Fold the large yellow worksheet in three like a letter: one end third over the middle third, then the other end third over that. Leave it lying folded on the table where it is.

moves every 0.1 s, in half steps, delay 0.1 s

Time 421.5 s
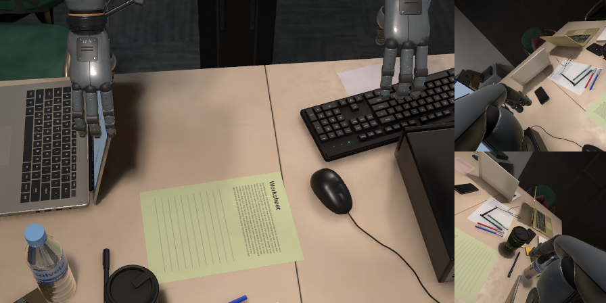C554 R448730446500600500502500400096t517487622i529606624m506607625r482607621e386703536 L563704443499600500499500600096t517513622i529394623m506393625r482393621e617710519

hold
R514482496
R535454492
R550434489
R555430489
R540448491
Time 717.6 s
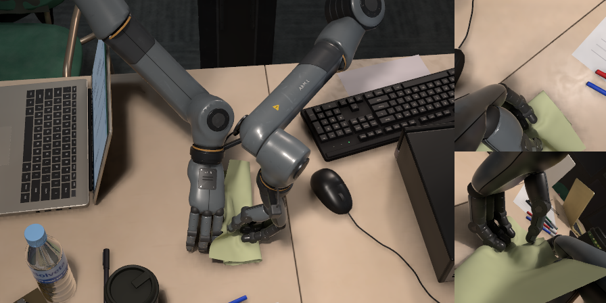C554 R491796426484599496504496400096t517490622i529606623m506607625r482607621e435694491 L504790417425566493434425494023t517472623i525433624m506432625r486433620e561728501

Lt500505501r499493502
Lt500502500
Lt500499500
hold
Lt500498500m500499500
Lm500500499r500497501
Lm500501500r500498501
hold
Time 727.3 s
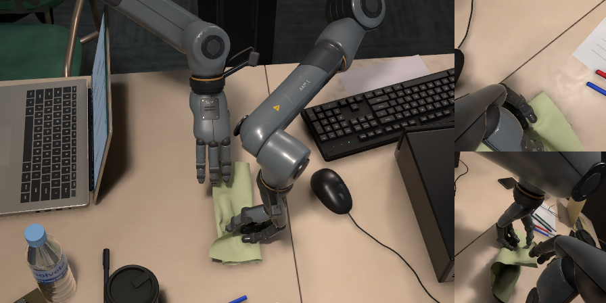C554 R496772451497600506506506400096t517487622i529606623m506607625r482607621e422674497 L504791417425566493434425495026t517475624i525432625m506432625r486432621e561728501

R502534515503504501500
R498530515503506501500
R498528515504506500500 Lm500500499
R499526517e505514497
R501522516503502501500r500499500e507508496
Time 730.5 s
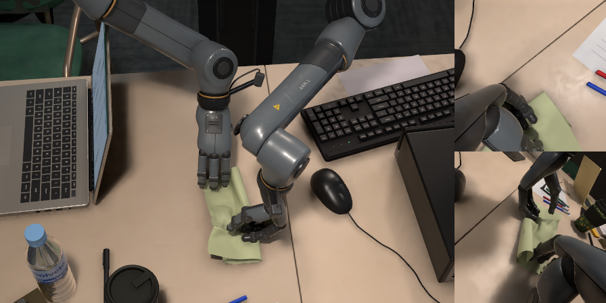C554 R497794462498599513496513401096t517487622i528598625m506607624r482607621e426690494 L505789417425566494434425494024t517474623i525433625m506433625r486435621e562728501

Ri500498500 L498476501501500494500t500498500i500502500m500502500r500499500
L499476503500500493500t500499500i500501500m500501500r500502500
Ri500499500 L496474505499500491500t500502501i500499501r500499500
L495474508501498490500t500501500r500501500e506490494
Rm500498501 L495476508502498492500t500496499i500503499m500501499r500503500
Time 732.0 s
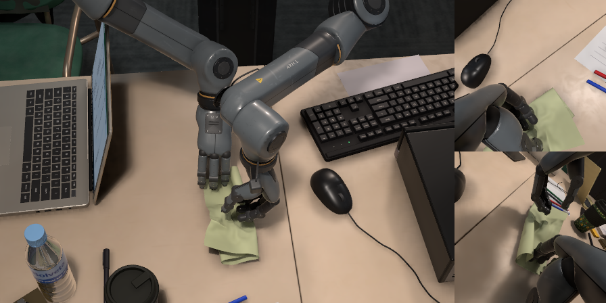C554 R497794462498599513496513401096t517487622i528597626m506607624r482607621e426690494 L502779422436577492424436492021t517472623i525434625m506434624r486434621e563726500

L481502522500494488500t500506500i501494500m500494501r499494500
Rm500497502 L484502520500496488500t500501500i500499500m500499500r500499500
L485502517500496488500t500506500i501494500m500494500r499494500
L487502513499496487500t500501500i500500499m500499500r500499500
Rm500497501 L488504510499496487500t500506500i501495500m500495500r500495500
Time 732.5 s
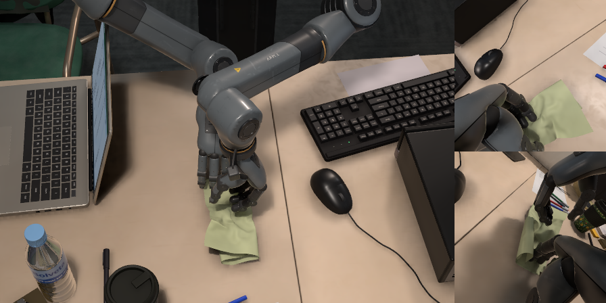C554 R497794462498599513496512401096t517487622i528597626m506607625r482607621e426690494 L497779427446583489417445489033t517478623i526428625m506428625r485428621e559727501

Ri501507499 L491504508500496488500t500501500i500499500m500499500r500499500
Ri501509498 L494508506501496490500t500506500i501494500m500494500r499494500
L496510505500496493500t500507500i501493500m500493500r499493500
Rm500498500 L499520503500498496500
L500530500
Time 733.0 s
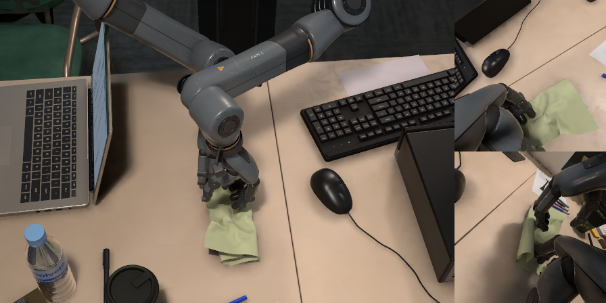C554 R497794462498599513496512401096t517487622i529605624m506607625r482607621e426690494 L496782429454588486413453486050t517486623i527420625m506420625r484420621e554726501

L502536499
L503534501
Rm500497501 L507528503
L508520502501500497500
L513514501
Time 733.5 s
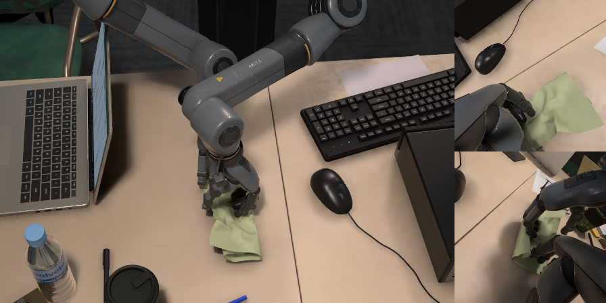C554 R497794462498599513496513401096t517487622i529605624m506607624r482607621e426690494 L497789430455588487413453486051t517487623i527419625m506419625r484419621e553728502

L514512503
L517512504501500497500
L518510503
L518508503501500497500i500498500
L520506502502498496500i500497500m500498500e515498498
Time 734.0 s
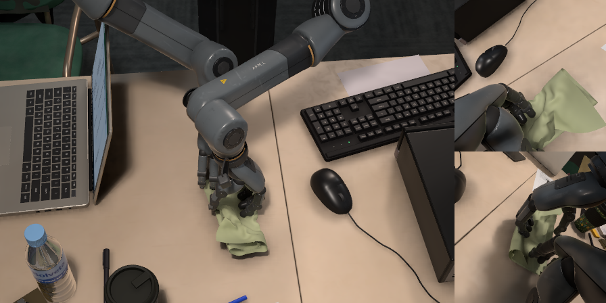C554 R497794462498599513496513401096t517487622i529605624m506607624r482607621e426690494 L500791431457589487412455486049t517487623i526422624m506421625r484419621e555730503

Ri500502499 L519504500i500495500m500497500
L518504498501500497500
R497508502 L512504500i501494501m500496500
L509504499r500499499
Ri500504499m500495502 Li501493500m500496500
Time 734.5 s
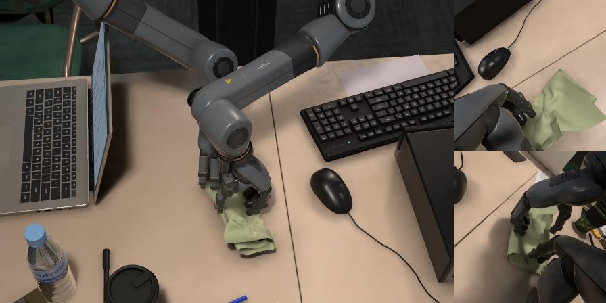C554 R497794462499599513497513401096t517487622i529604624m506608624r482607621e426690494 L503791432459590488411457485050t517488623i526422625m506420624r484419621e558730503

Li501493500
Ri500504499 Lr500499500
Ri500501500m500494501 Li501493500
Ri500499500 Lr500499501
hold
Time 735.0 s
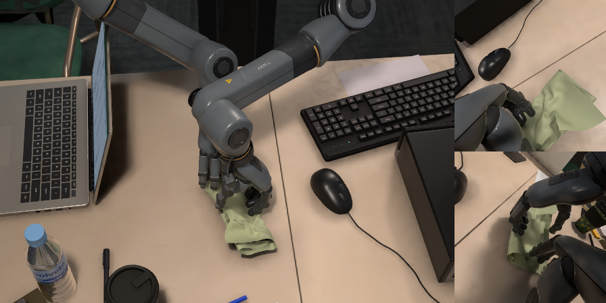C554 R497794462499599513497513401096t517487622i529607623m506608625r482607621e426690494 L503791432459590488411457485052t517488623i527419625m506419624r484418621e558730503

Ri500499500 L503498498m500497501
L503488498
L507484500499500503500t500499500i500499500m500499500r500505500
L509488506498502511500t500493500i500505500m500503500
Rm500495502 L514496517497502518500t501488499i499508500m500505499r500505500
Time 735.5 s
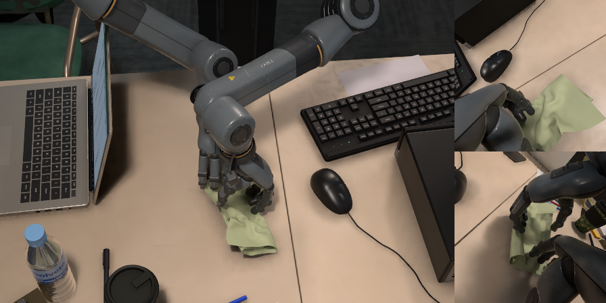C554 R497794462498599513497513401096t517487622i529606623m506607624r482607621e426690494 L504789432458590487411456486054t517487623i527416625m506417625r485421621e559730503

L522502527495504522500t500499500i500502500m500502500r500502500
L523504525497504521500t500498500i500504500m500505500r500504500
L518506517499502517500i500505500
Rm500496501 L512514507498502511500m500505500
L508526502i500501500m500501500r500503500
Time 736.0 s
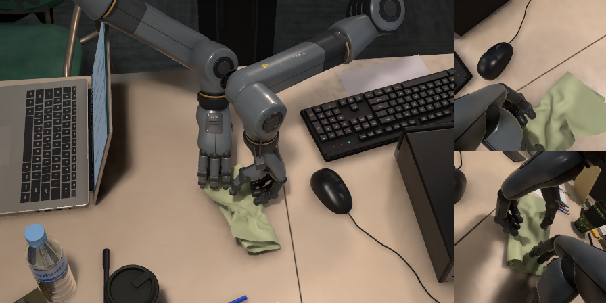C554 R497794462498599513496512401096t517487622i529606623m506606625r482607621e426690494 L508789437442580486420441489039t517480623i526425625m506424624r485427621e574737509

L504526500t500495500i500502500m500501500r500504500
L503522501t499500500i500500501r500501500
Rm500497500 Lt500495500i500502500m500500501r500502500
Lt500502500i500496500m500497501r500495500
L497496499i500495501m500496502r499493501
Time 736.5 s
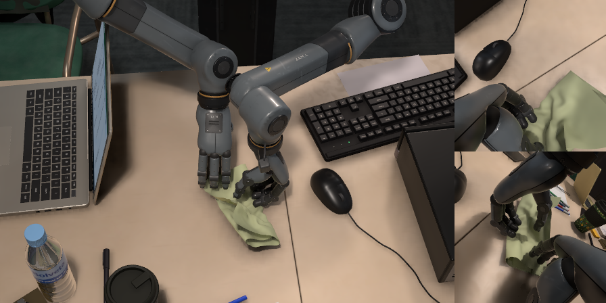C554 R497794462498599513496513401096t517487622i529606623m506606624r482607621e426690494 L509792437442580485420440490028t517477623i525432624m506431623r486433620e575739511

Rm500498501 L496468500i501493501r499492501
L496452498502498499500t500501500i500495501m500497501r500494501e504484488
L498456494502496499500i500499500m500500499r500499500
L501472483501494497500i500501500m500501499r500502500
Rm500499501 L502482470501490494500i500502500
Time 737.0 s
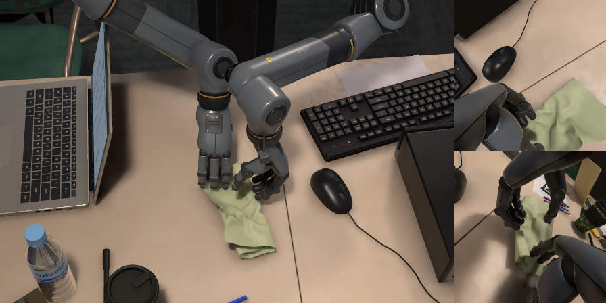C554 R497794462498599513496513401096t517487622i529606623m506606624r482607621e426690494 L509783436443581484420441488036t517479623i526426625m506427624r485425621e575736508

L506490454502488492500r500502500
L508494438502488492500
L509496447501492494500
L504498473
hold
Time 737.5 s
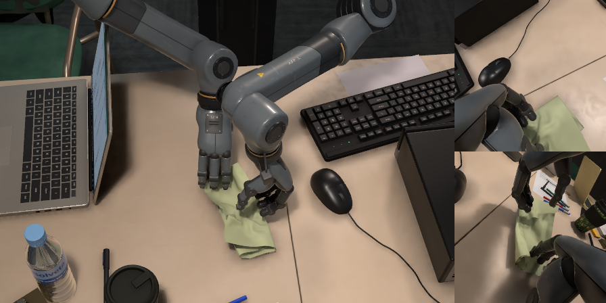C554 R497794462498599513496513401096t517487622i529606623m506606624r482607621e426690494 L511782425449584482418446480035t517479623i526427625m506427624r485427621e567730503

Rm500500501
hold
L497508502501500497500
L492518510504500491500
Rm500500501 L491526513503500486500
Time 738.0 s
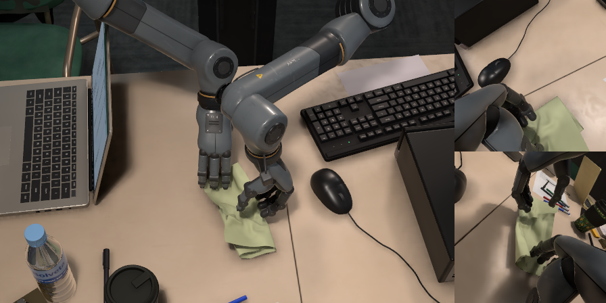C554 R497794462498599513496513401096t517487622i529606623m506606625r482607621e426690494 L511783425450585482418447480035t517479623i526427625m506427624r485427621e567729502

L494530509503502486500
L497534507504502491500
L502538503
L504538500
Rm500501501 L504532500
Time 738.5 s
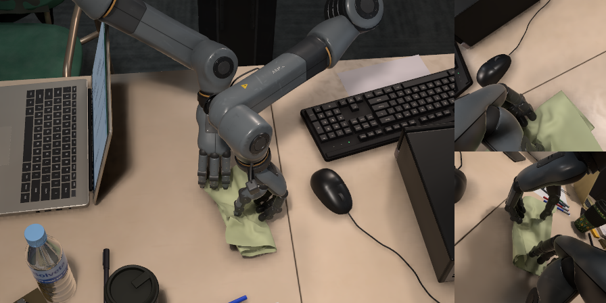C554 R497794462498599513496513401096t517487622i529606623m506606625r482607621e426690494 L510791427457589484413455480035t517479623i526427625m506428624r485427621e561730503

L504522500m500499501
hold
L502508499m500496502
L501500497500500500500i500496500m500495502r500496501
Rm500500499 L501480497e513494494
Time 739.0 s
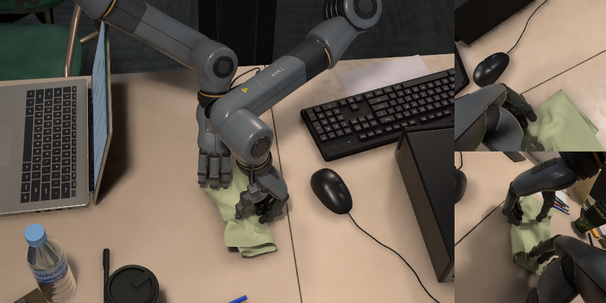C554 R497794462498599513496512401096t517487622i529606623m506607625r482607621e426690494 L511793428457589484413455480033t517479623i526430624m506430624r485429621e561731503

Re503496498 L501454497m500495501e518488491
L503450486m500498500r500499500e509482487
L506470468500504500500i500501500m500501499r500501500e488472484
Rm500501501 L511490446500506500500
L513498428500508500500
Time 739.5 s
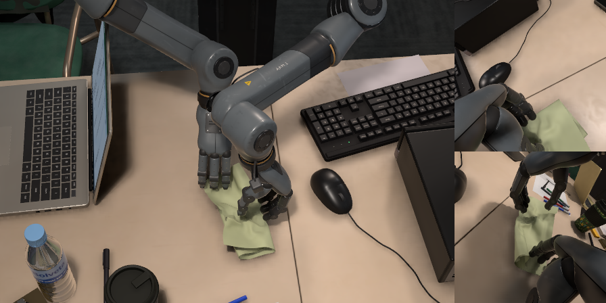C554 R497794462498599513496513401096t517487622i529606623m506607624r482607621e426689494 L512785423457589485413455481036t517479623i526427624m506426625r485427621e562727501

L514508436500506500500m500501500
L511520469
Rm500501501 L507534493
L504546500
L502542499
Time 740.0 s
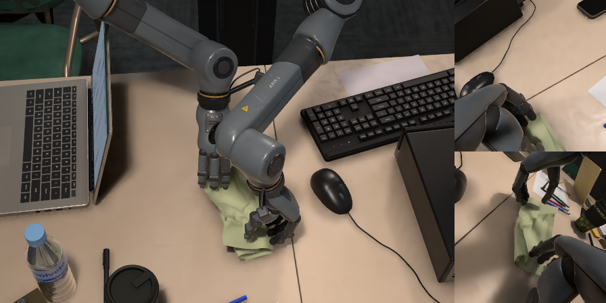C554 R497794462498599513496513401096t517487622i529606623m506607625r482607621e426689494 L515791413456589487412455484035t517479623i526427624m506427625r485427621e547718498

L499526498
L499514498
hold
Lm500498501
Li500498501m500497501r500499499
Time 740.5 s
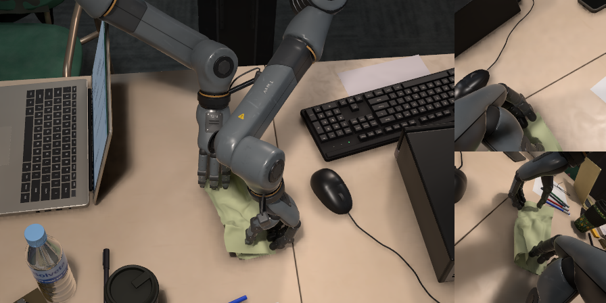C554 R497794462498599513496513401096t517487622i529606623m506607625r482607621e426689494 L515794413457589486412455484033t517479623i526429624m506429624r485427620e543717499

hold
Li500497501
Lm500496502
R499504498 Li500496501r500500501
R500498500504500502500 Lm500495502
R502494499m500499500
R504494500502498503500 Li500496500
R508496502502496503500 Li500495500m500495501
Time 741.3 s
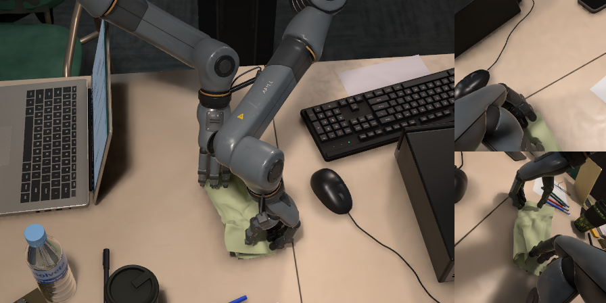C554 R497793463496599514496514401096t517487622i529606623m506607625r482607621e427688493 L515794413457589486412455484034t517479623i526429625m506429624r485427621e543717499

R512500504502496503500 Li500495501m500494501
R516500506500496504500
R519500507500494504500 Lm500494502
R519500507500494504500
R518502505500496504500
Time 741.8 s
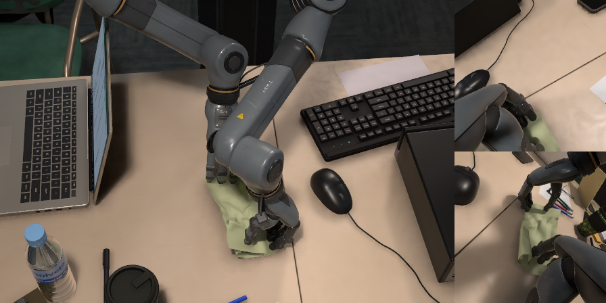C554 R501792465492599514500514401096t517487622i529606623m506607625r482607621e430688492 L515793413457589486412455484035t517479623i526428625m506428624r485427621e543717499

R518502505501496502500
R516502506500494500500 Li500495501
R515502505500494500500
R514504503500494500500
R514504503500494500500e512496497
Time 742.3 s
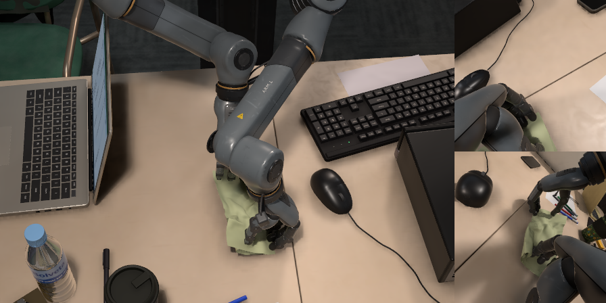C554 R505793467490599513505514401096t517487622i529606623m506607625r482607621e434689491 L515793413457589486412455484035t517479623i526428625m506427624r485427621e543717499

R511502502 Lm500495502
Li501494500
hold
R501502497
Ri500499500
Ri500498501
Ri500497501
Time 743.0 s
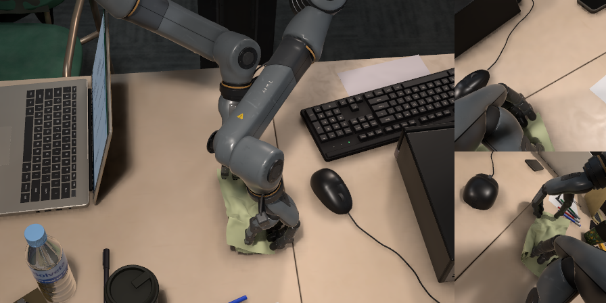C554 R507793468490599513507514401096t517487622i529605623m506607625r482607621e436688490 L515793413457589486412455484035t517479623i526427624m506428624r485427621e543717499

Ri500495501
R501502497i500495501
Ri500501500 Le510508501
Ri500504500
Ri500505499
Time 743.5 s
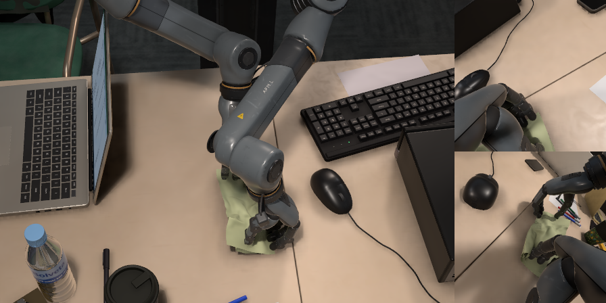C554 R507793467490599513507514401096t517487622i529602624m506607625r482607621e436688490 L515793413457589486412455485035t517479623i526427624m506428624r485427621e543717499

R501502497i500503499
R501500497i500502499 L500508500t500499500i500499500m500498501r500501500
R497494499i500502499 L500488500500500504500t500496500i500501500m500501500r500506500
R494486499 L501464502499500506500t501492499i500504500m500502500
R494480502500498500500 L503450501497500507500t501489498i499507499m500504499
R496476505i500499501 L500452504500500507500t500493498m500504499r500502500
